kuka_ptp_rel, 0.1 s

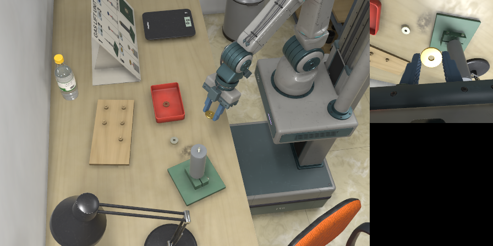R joints -14 0 17 127 0 33 -4, 419 210 224, 29 17 -94, -57 82 -3, 34. Torso joints 456. Camera 625 968 1341, -9 -54 -83, -99 13 2

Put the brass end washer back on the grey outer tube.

PTP_REL {A1 -0.99, A2 2.16, A3 0.80, A4 -5.86, A5 -1.42, A6 6.64, A7 1.56}
GRIP(0.1)
